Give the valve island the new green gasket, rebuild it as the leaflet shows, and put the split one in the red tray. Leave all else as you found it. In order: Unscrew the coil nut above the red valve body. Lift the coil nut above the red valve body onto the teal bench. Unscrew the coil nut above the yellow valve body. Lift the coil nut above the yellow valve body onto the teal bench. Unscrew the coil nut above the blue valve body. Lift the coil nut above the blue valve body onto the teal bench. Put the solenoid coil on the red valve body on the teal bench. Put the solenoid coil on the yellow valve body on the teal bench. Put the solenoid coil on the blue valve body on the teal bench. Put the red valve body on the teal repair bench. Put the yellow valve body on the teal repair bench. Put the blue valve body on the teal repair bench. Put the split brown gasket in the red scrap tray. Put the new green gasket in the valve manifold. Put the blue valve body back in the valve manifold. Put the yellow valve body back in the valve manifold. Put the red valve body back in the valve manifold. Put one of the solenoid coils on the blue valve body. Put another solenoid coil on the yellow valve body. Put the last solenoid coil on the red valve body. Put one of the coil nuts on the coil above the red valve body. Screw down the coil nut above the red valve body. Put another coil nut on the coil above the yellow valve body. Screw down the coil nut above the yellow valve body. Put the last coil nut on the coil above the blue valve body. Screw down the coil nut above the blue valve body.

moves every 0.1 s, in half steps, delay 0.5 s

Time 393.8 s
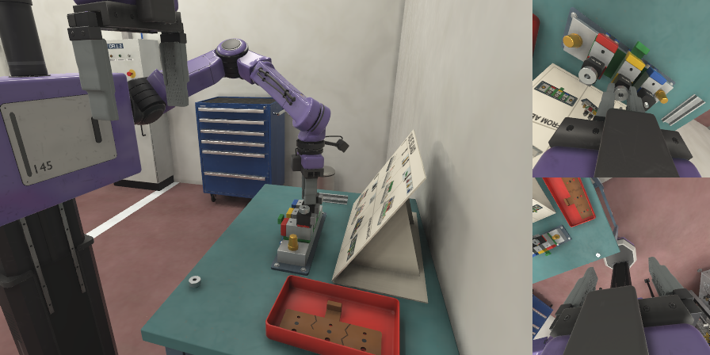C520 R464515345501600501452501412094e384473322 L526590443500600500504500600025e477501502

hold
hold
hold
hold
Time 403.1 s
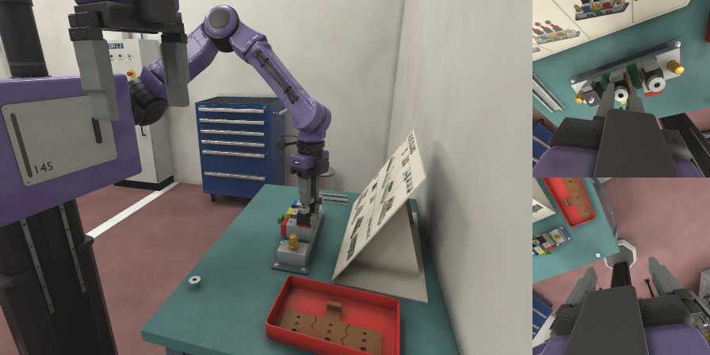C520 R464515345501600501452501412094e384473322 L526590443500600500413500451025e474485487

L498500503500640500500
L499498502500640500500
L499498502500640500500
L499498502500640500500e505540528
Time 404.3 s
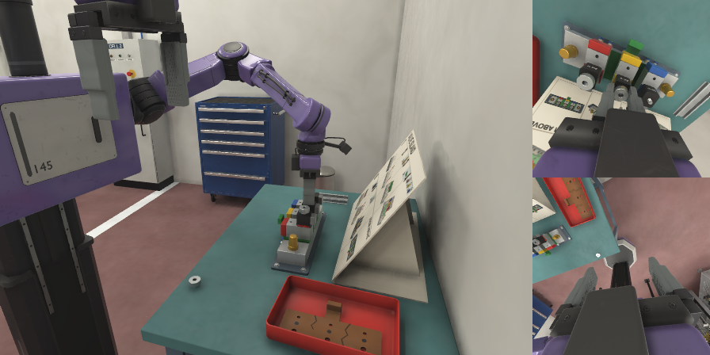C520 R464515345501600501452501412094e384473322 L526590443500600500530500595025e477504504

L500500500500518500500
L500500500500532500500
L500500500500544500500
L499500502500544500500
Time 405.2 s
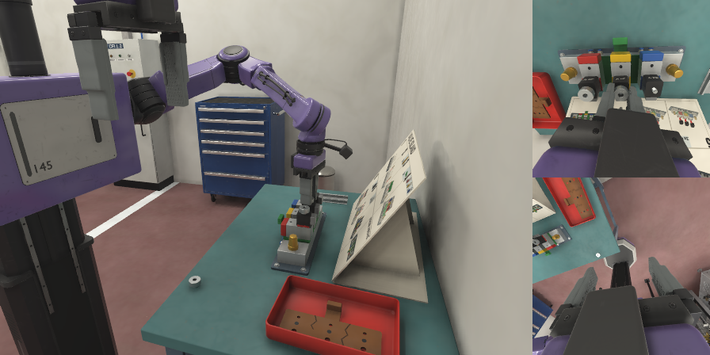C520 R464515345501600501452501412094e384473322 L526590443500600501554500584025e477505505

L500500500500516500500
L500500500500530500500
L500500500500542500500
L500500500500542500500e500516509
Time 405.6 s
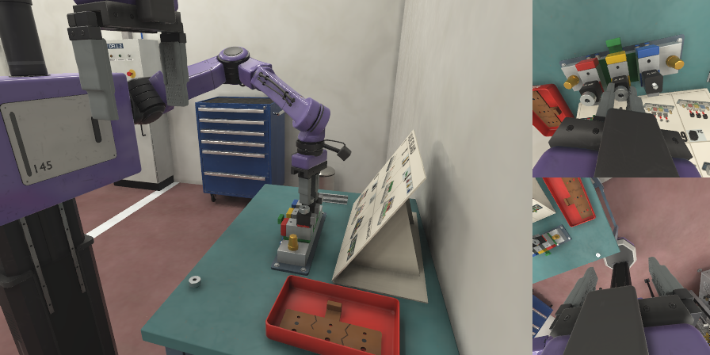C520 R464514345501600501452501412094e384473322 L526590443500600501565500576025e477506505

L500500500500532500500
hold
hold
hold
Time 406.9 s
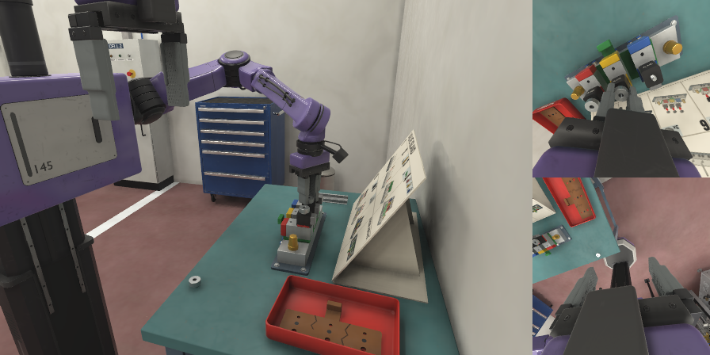C520 R464515345501600501452501412094e384473322 L526590443500600501583500556025e477508506

hold
L499500502500500500500
hold
hold
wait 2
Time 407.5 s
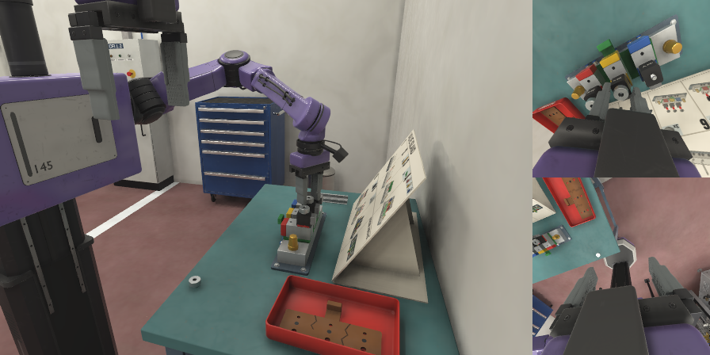C520 R464514345501600501452501412094e384473322 L526589443500600501583500556037e477508506

L498488499
L500478500
L500466500
L500462500
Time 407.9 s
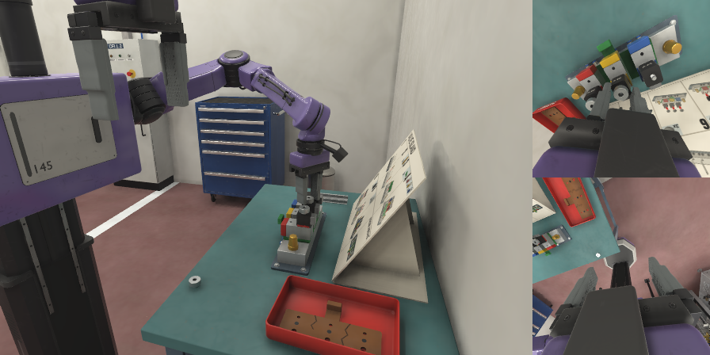C520 R464515345501600501452501412094e384473322 L526589443500600501583500556037e477508506

L498470499e496504507
L499482497e499522511
Le502536513
L500498500500500500506e502538513
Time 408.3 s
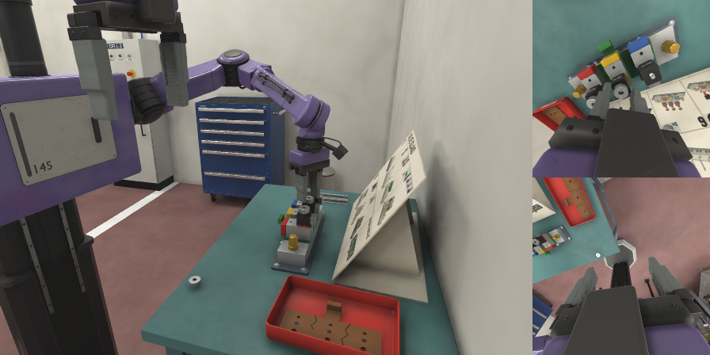C520 R464515345501600501452501412094e384473322 L526587443500600501583500556037e477508507

L491492495500488500500
L475480484500468500500e499506506
L458476469500442500500
L445486460500420500500
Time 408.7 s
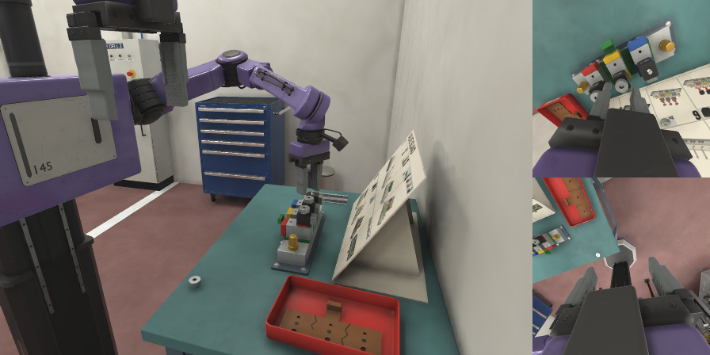C520 R464515345501600501452501412094e384473322 L526583443500600500583500556037e476510508

L436498455500406500500
L434506454500398500500
L436510455500396500500
L436510455500396500500e506474478
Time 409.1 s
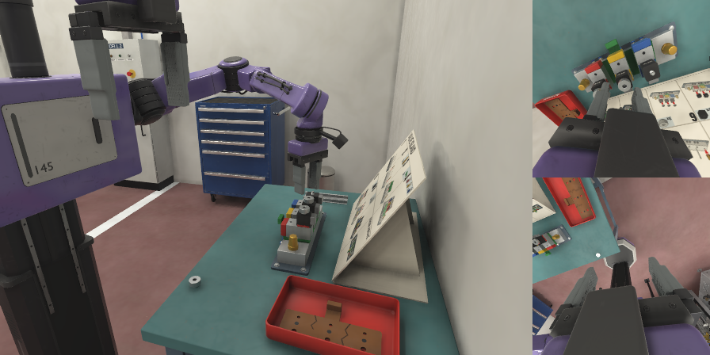C520 R464514345501600501452501412094e384473322 L524581442500600500577500564043e476512510

L436510455499396502500
L436512455499396502500
L435514457499396502500
L434514458500396500500
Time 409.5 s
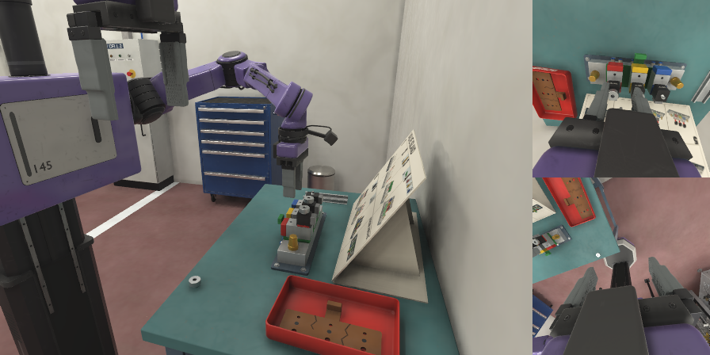C520 R464515345501600501452501412094e384473322 L513580435500600501534499594043e476509508

L432512457500394500500e501460457
L432510457500394500500
L435510457500396500500
L437510458499396502500e498452439
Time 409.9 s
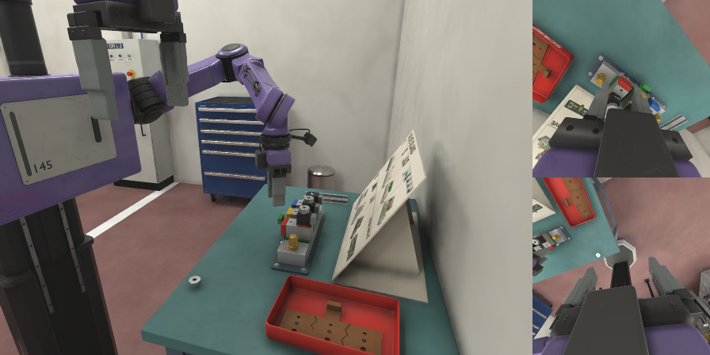C520 R464514345501600501452501412094e384473322 L503582427500600500475500597043e477504504

L437512458499396502500
L437514458499396502500e490452428
L435514457500396500500
L435512457500396500500e479452419
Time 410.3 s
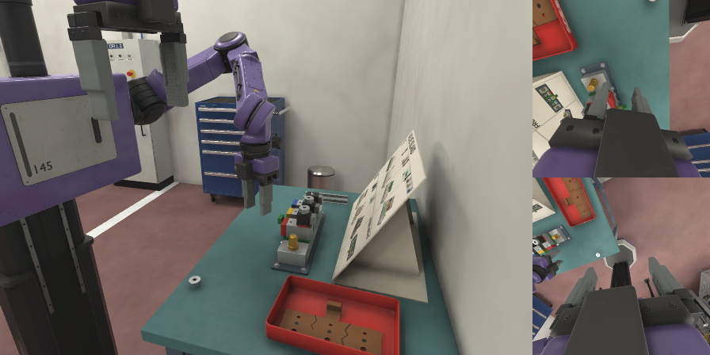C520 R464515345501600501452501412094e384473322 L491584420500600500424500566043e477497497

L436510455500396500500
L435510457499394502500
L438514456497394501500e458456408
L440520455498396499500
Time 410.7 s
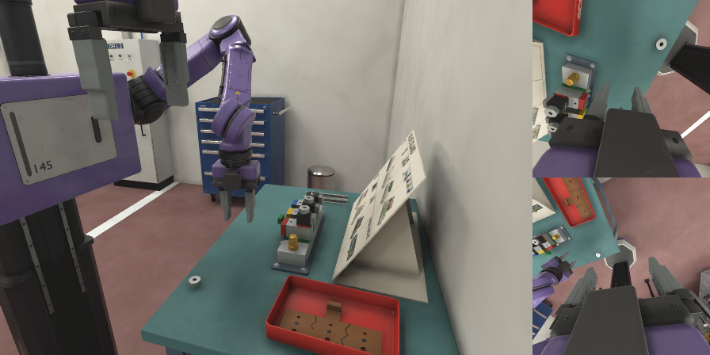C520 R464515345501600501452501412094e384473322 L481587413500600500401500512043e476488485

L443530459500396500500
L449542464500396500500e450482396
L460556473499416502500
L473568483497446501500
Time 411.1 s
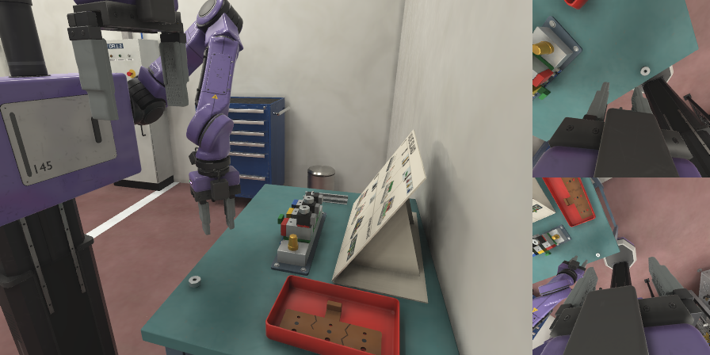C520 R464515345501600501452501412094e384473322 L470588406500600500412500453043e472480471

L484572491
L493570496
L497564498
L498556499500500500500
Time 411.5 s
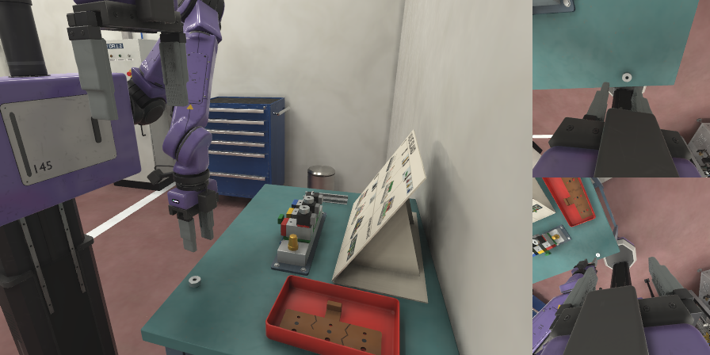C520 R464514345501600501452501412094e384473322 L459595398500600501458501409043e461474449

L497550501
L499540502
L499532502
L499524502
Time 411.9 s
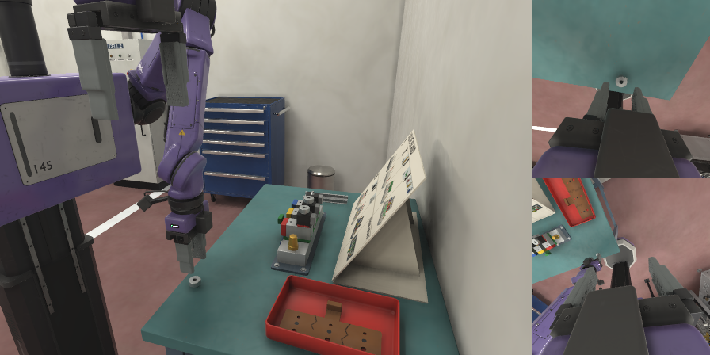C520 R464515345501600501452501412094e384473322 L458606397500600500469500405043e460477440

L500516500
hold
hold
hold
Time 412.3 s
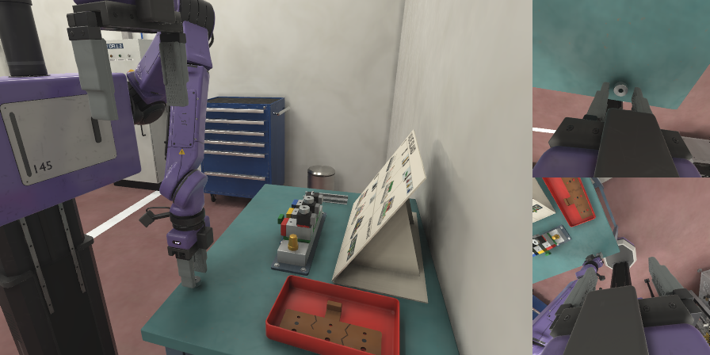C520 R464515345501600501452501412094e384473322 L457614397500600500469500405043e460482433

L500502500
hold
L498504499500500500493
hold
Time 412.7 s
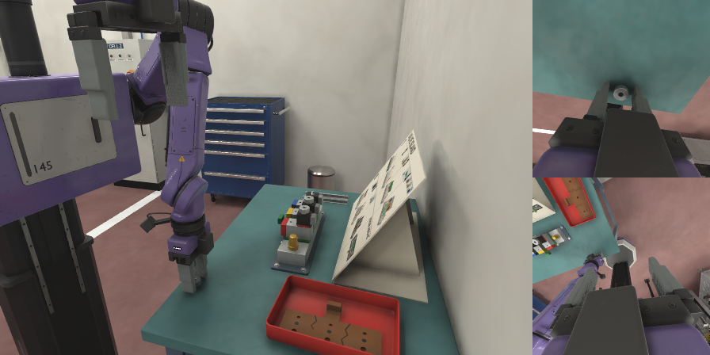C520 R464515345501600501452501412094e384473322 L457616397500600500469500405043e460484431

L498502499500500500493
hold
L500500500500500500493
hold
L500500500500500500493
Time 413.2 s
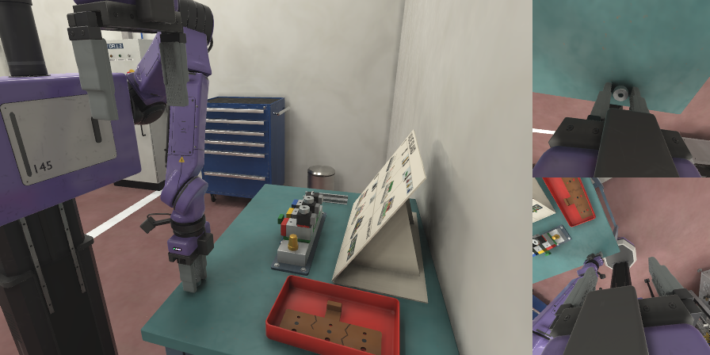C520 R464515345501600501452501412094e384473322 L457617397500600500469500405036e459485430

hold
hold
hold
L500488500
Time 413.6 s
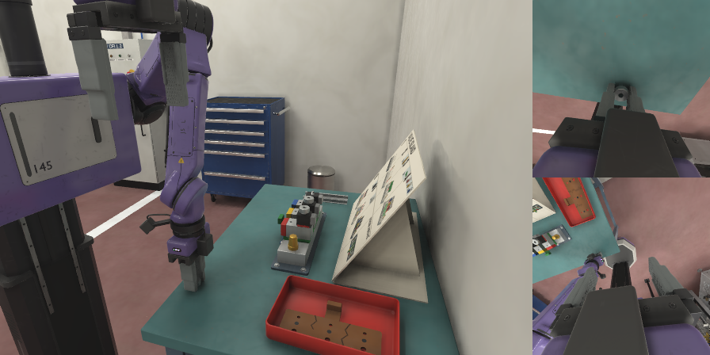C520 R464515345501600501452501412094e384473322 L457617397500600500469500405025e459485430

L500476500
L502458501e505474537
L502444501500498500500
L502428501500488500500
L500414500500474500500
L504404505500454500500e481444567
L513400510500436500500
L528406523502424501500
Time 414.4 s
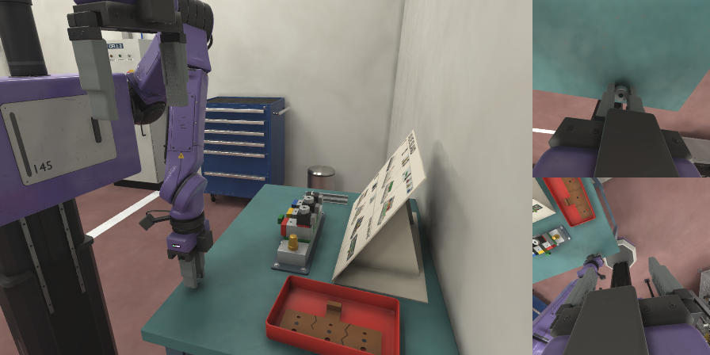C520 R464515345501600501452501412094e384473322 L457613397500600500469500405025e460481434

L542416535502418501500
L557434550501418503500
L569454561500416500500
L576472568500416500500e486482549
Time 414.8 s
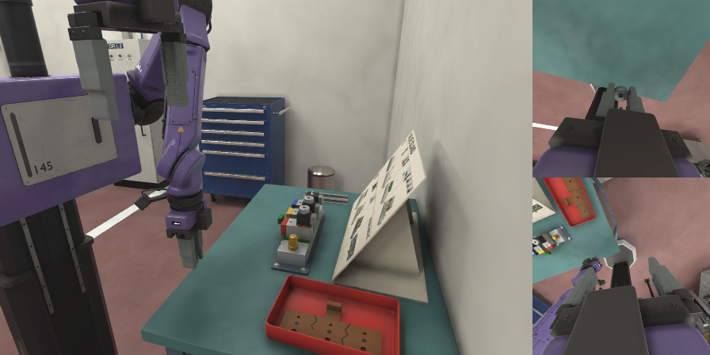C520 R464515345501600501452501412094e384473322 L458601397501600499481499402025e457474442

L580482570500416500500
L583490569500418500500
L584494568501418498500
L584496570503418499500
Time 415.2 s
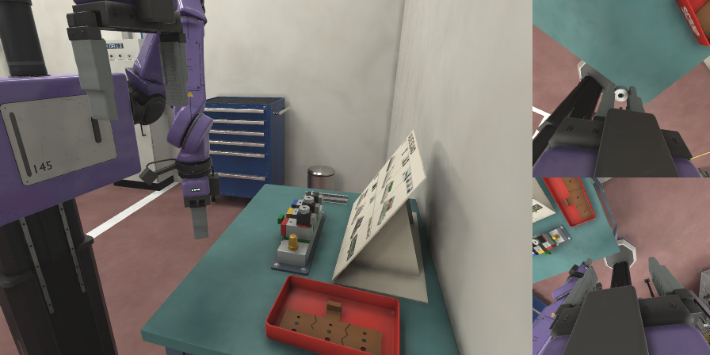C520 R464515345501600501452501412094e384473322 L464586402500600500525500403025e452466454

L584496570503418499500e505502512
L583494572501418498500
L582492574501418498500
L585492573501418498500
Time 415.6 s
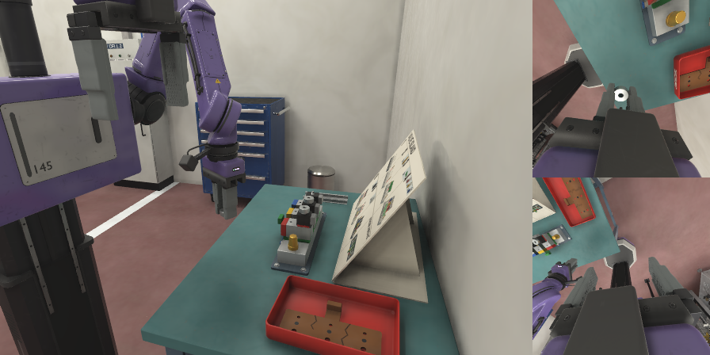C520 R464515345501600501452501412094e384473322 L477582413500600499567500426025e451464462

L584492570501418498500
L583494569500418500500e522512501
L582494571500418500500
L580494570500420500500
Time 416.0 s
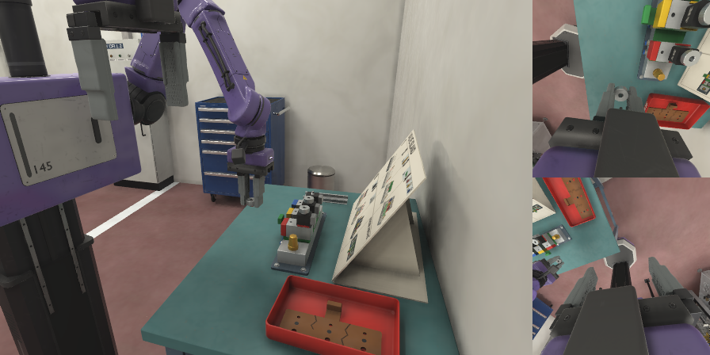C520 R464515345501600501452501412094e384473322 L491581424500600500594500465025e451464464

L578494569501424498500
L573494562501432498500
L568498554501444498500e527522481
L562502549503462499500
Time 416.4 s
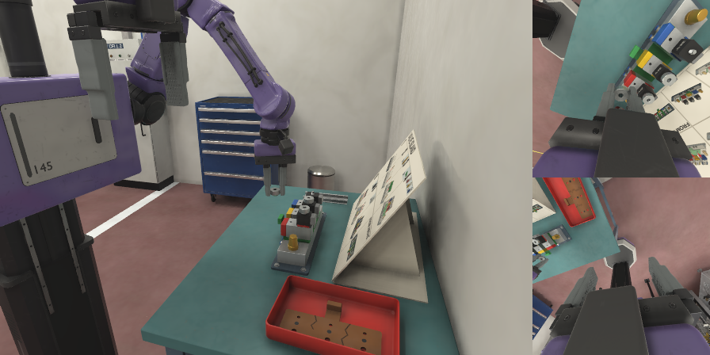C520 R464514345501600501452501412094e384473322 L507580437500600500598500518025e455466465

L557508541
L545516534
L533526528
L520532518
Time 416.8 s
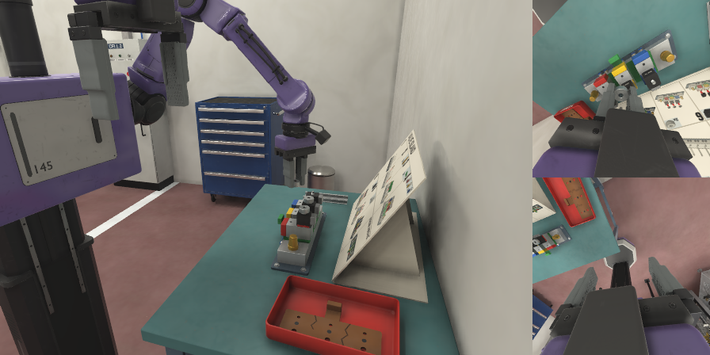C520 R464514345501600501452501412094e384473322 L519579447500600500584500554025e458468464

L509532508
L503528502
L501520498
L500512500
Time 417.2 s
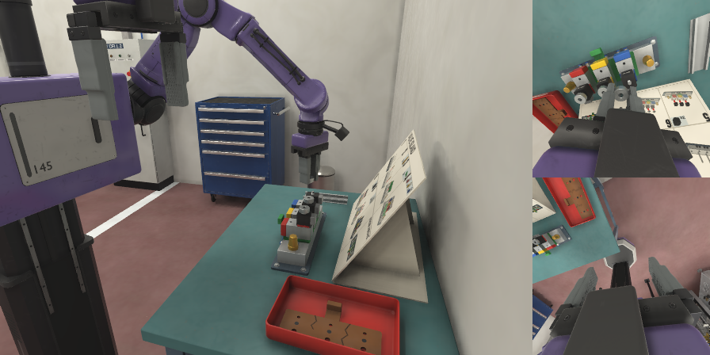C520 R464515345501600501452501412094e384473322 L529581455500600501574500567025e465473463

hold
hold
hold
hold
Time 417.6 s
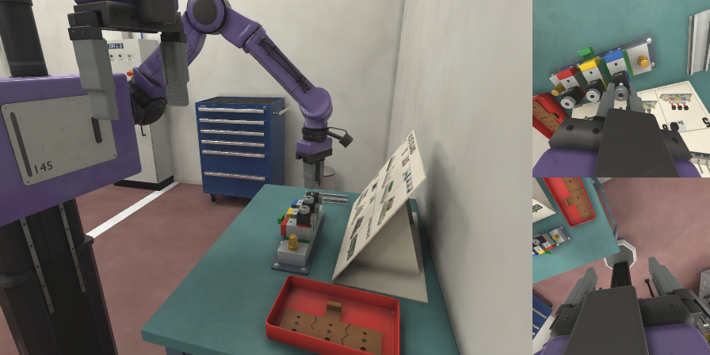C520 R464514345501600501452501412094e384473322 L531585457500600501574499567025e467476463

L497502501
L496502503
L495504504
L498504503
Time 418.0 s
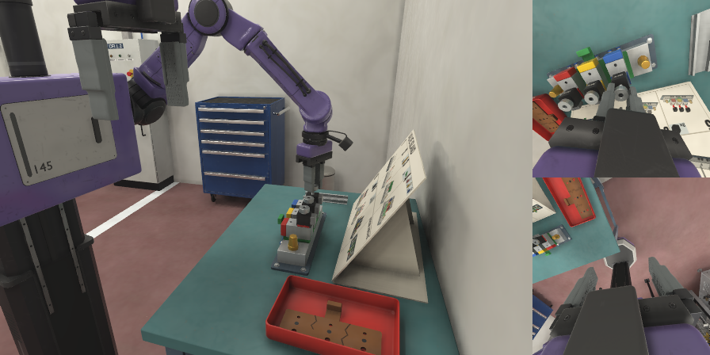C520 R464514345501600501452501412094e384473322 L531587457500600501574499567025e468477463

L499506502
L499506502
L500508500
L498508499
hold
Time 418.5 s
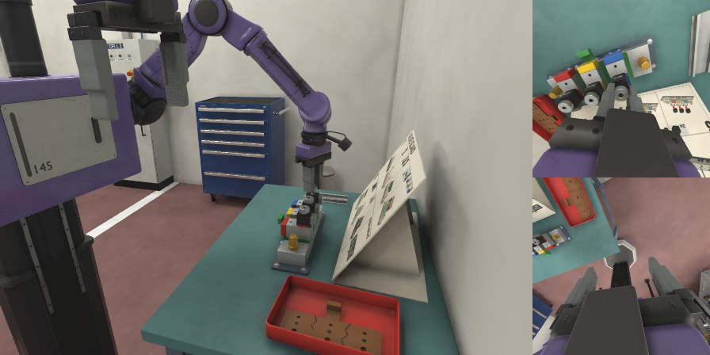C520 R464515345501600501452501412094e384473322 L531588457500600501574499567025e468476463

hold
L497504501
hold
L497504501499500502500
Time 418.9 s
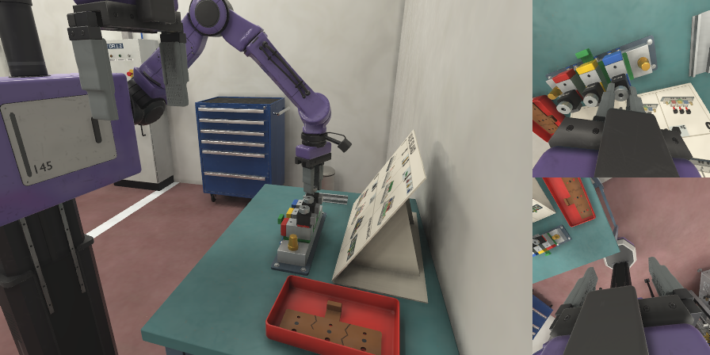C520 R464515345501600501452501412094e384473322 L531589457500600501574499567025e469477463

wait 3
L497504501500516500500
L499504502500536500500
L499504502499572502500e505502540
L498504499499602502500
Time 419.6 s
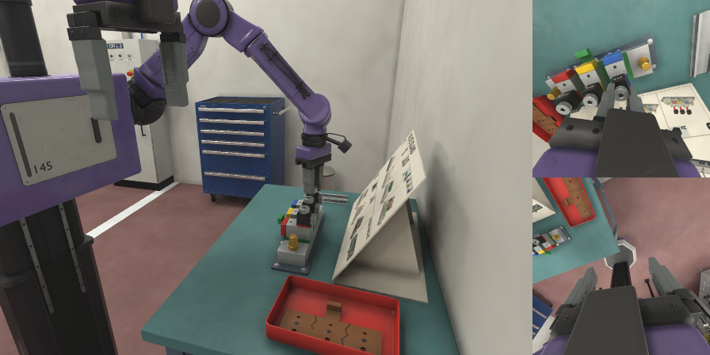C520 R464515345501600501452501412094e384473322 L531589457500600501574499567025e469477463

L498504499499624502500
L498504499499632502500e508512567
L498504499499634502500
L497504501499636502500
L497504501499636502500e508522571
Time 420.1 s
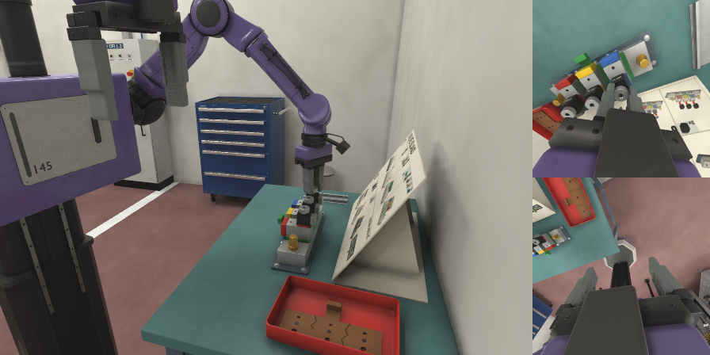C520 R464515345501600501452501412094e384473322 L531589457501600501585499553025e469477465

L497504501499636502500
L497504501499636502500
L497504501499636502500e506534567
L497504501502638501500
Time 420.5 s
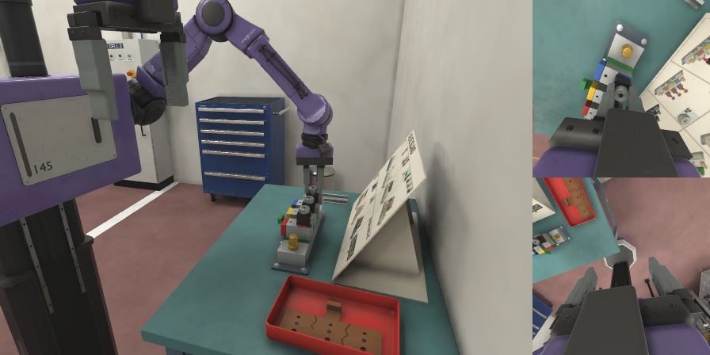C520 R464515345501600501452501412094e384473322 L531589457501600501599499484025e470478475

L497504501502638501500e506542563
L495504502502636501500
L495504502499636502500
L495504502499636502500e503546552
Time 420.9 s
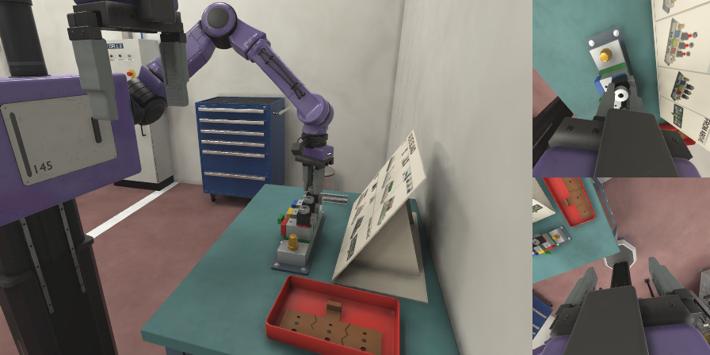C520 R464515345501600501452501412094e384473322 L531589457501600500559499420025e471482486

L495504502502636501500
L496504503502636501500e502548545
L496504503502636501500
L495504504502636501500
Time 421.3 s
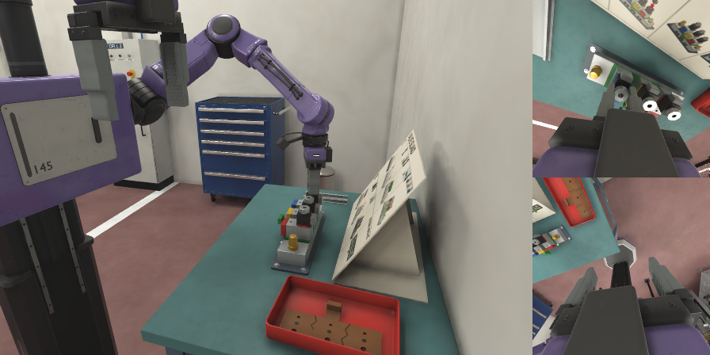C520 R464515345501600501452501412094e384473322 L530589457501600500476500403024e472489498

L495502504500638500500
L495502504500638500500e500542528
L496502503500636500500
L496502503500636500500
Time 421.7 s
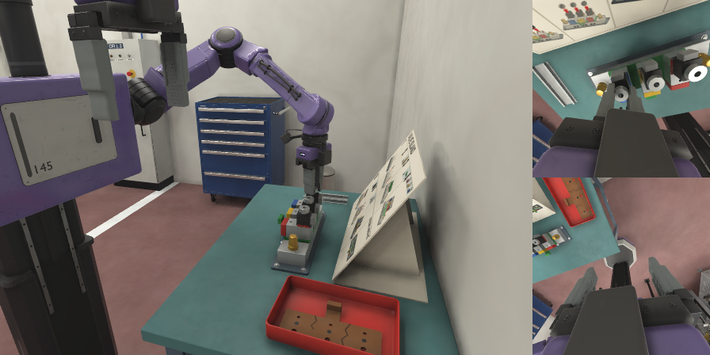C520 R464515345501600501452501412094e384473322 L530589457500600499421500439025e473495504

L496502503500636500500e499534518
L496502503500636500500
L496502503500636500500
L496502503500636500500
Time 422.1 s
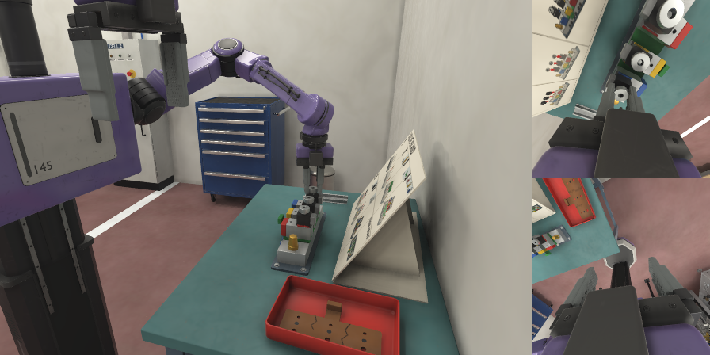C520 R464515345501600501452501412094e384473322 L530589457500600499403500522024e473503510

L496504503500638500500
L496502503500638500500
L496502503500636500500e500526512
L497502501500636500500
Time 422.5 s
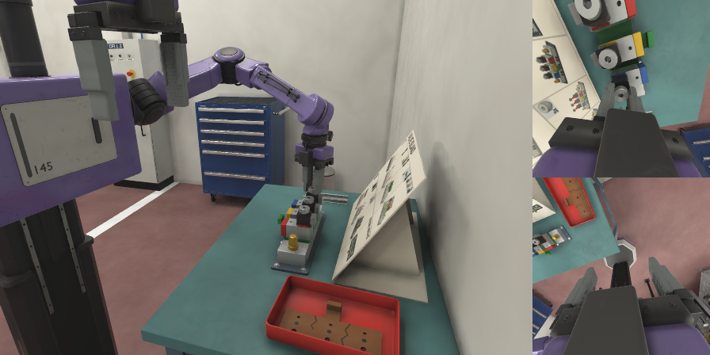C520 R464515345501600501452501412094e384473322 L531589458500600500438500578024e473507512

L497502501500630500500
L497502501500594500500
L497502501500552500500
hold
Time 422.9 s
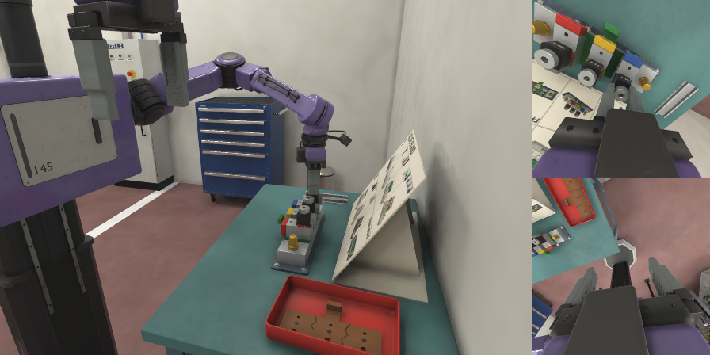C520 R464515345501600501452501412094e384473322 L531589457500600500511500599024e473510513

hold
hold
hold
L497500501
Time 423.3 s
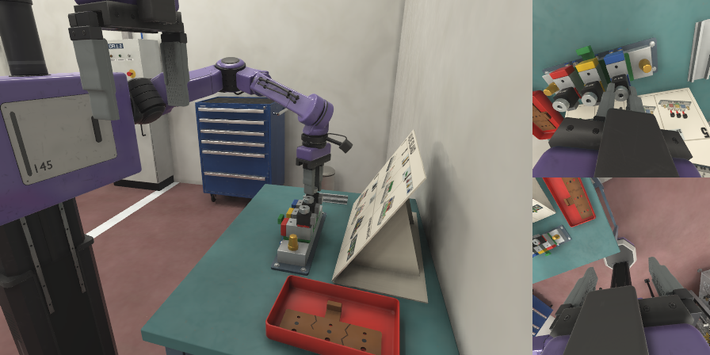C520 R464515345501600501452501412094e384473322 L531589457500600500573500568024e473513515

L496498500500500500515
L496498500500500500510
L498498499500494500500
L500498500500456500500
L502500501500414500500
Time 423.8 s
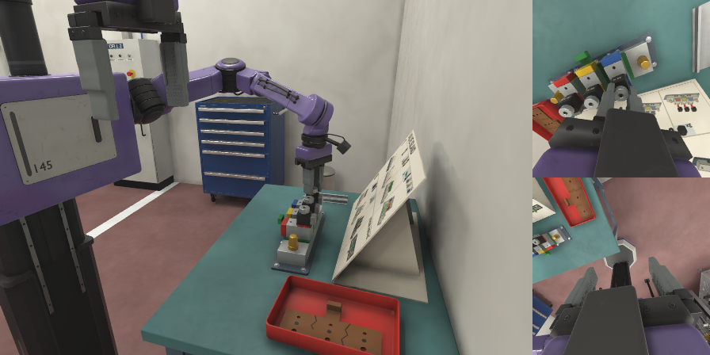C520 R464515345501600501452501412094e384473322 L531589457500600500579500561024e473513515

L502500501500382500500
L500500500500368500500e501488494
L500500500500364500500
L500500500500362500500
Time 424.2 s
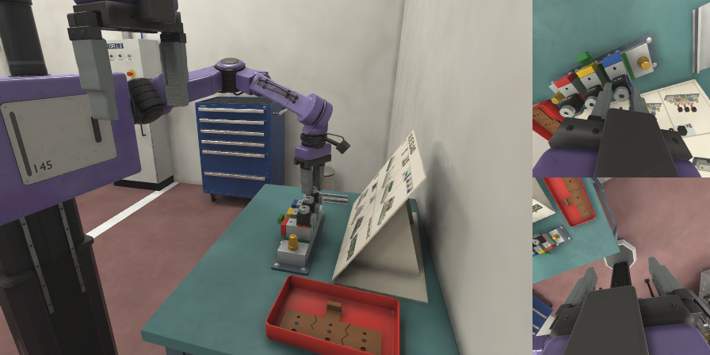C520 R464514345501600501452501412094e384473322 L530589457500600500579500562034e472513515

L500498500500362500500
L501498498500362500500
L501498498500364500500e501476487
L500500500500364500500
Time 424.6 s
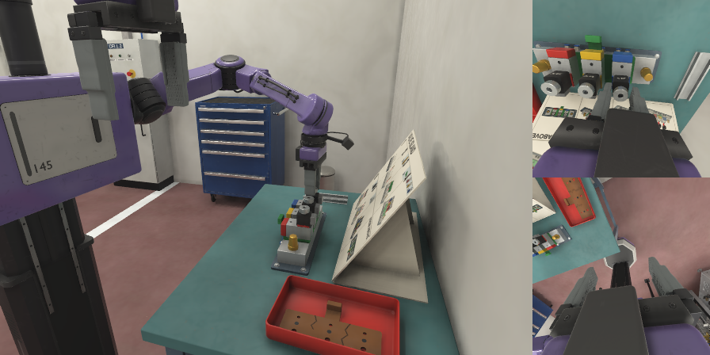C520 R464515345501600501452501412094e384473322 L531589458500600500533500594034e473511514

L500500500500364500500
L500498500500362500500e501470482
L500500500500362500500
L500500500500362500500
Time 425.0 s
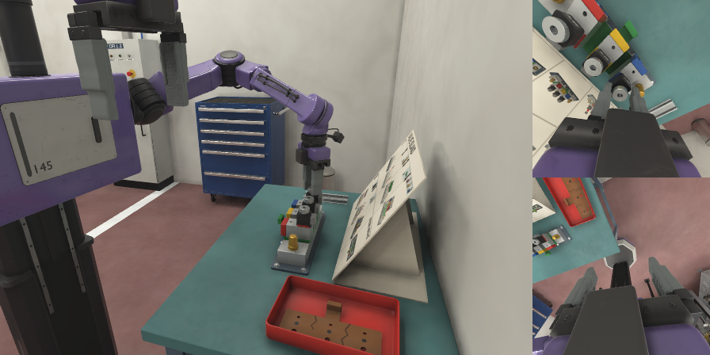C520 R464514345501600501452501412094e384473322 L530589458500600500456500590034e473508513

L500500500500362500500e501462470
L500498500500362500500
L500498500499362502500
L500498500499364502500e499458461
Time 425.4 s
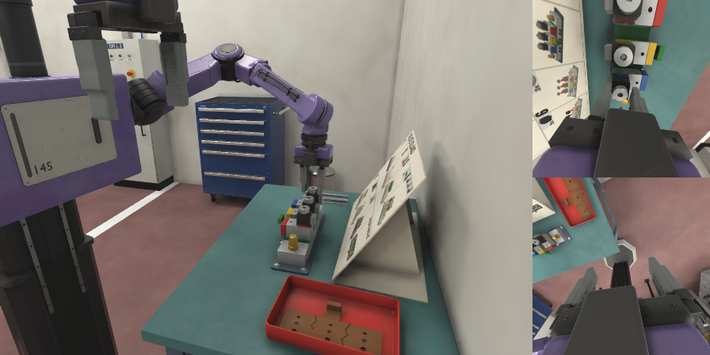C520 R464514345501600501452501412094e384473322 L530589458500600500405500532034e473503510

L499500502500364500500
L499500502500364500500e498460455
L499500502500362500500
L499498502500362500500e497462448
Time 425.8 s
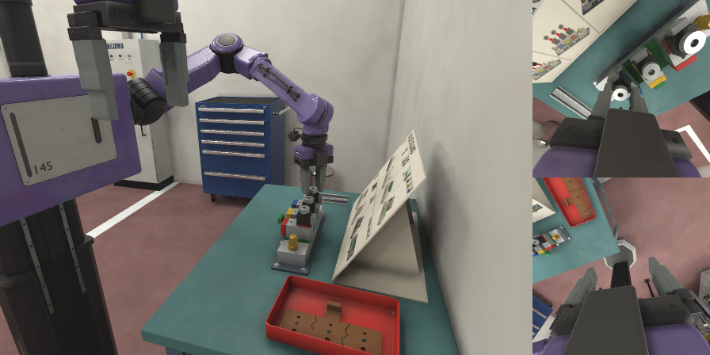C520 R464515345501600501452501412094e384473322 L530589457500600500416500446034e472495504

L500498500500362500500
L500498500500364500500
L500500500500364500500e496472438
L500500500500364500500
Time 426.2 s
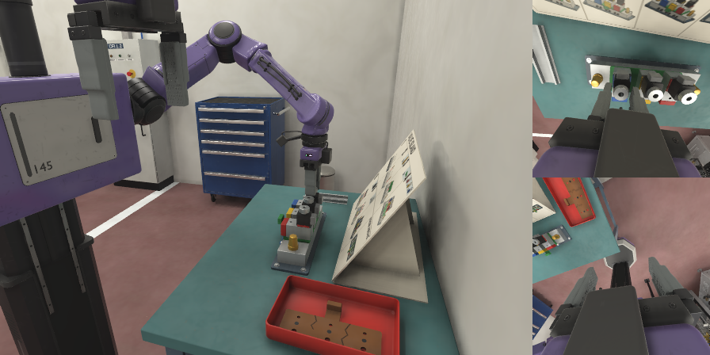C520 R464514345501600501452501412094e384473322 L530589457500600500478500402034e472488496

L500500500500364500500
L500500500500362500500e494482437
L500500500500362500500
L498500499500364500500
